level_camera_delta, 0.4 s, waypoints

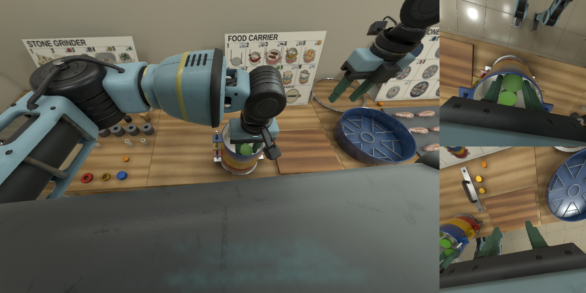R 358 295 333, 0 100 0, 100 0 6, 52. L 80 391 214, 0 100 0, -100 0 -7, 41. Base. Head -6 60. Camera 552, 0 87 50, 100 0 0

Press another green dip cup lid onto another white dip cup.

L499503501500500500490 B500500500 E501500
